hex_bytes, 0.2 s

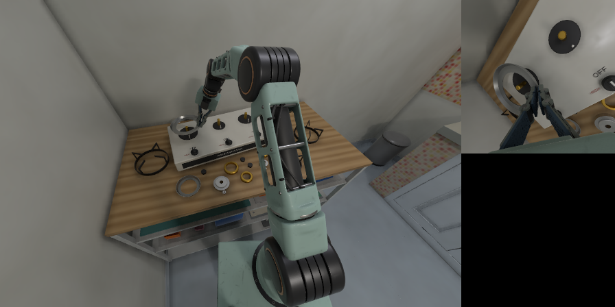R -154 490 637, -36 93 8, 91 37 -18, 3. Camera 1513, 0 75 66, 100 0 0

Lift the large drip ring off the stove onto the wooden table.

6DA79D80E8157B8765FFF
